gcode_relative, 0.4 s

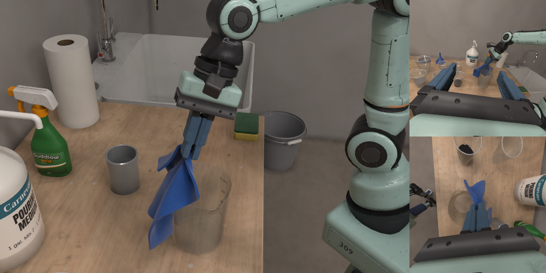R 352 -292 232, 38 6 -92, 80 -52 30, 5. L 230 76 378, 54 -84 -7, -84 -54 1, 94. Camera 666 134 643, -51 -63 -59, -79 61 3

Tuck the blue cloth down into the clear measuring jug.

T1 G91 G1 X-39.1 Y24.3 Z-8.5 A0.1 B0.1 C0.0 S7.0
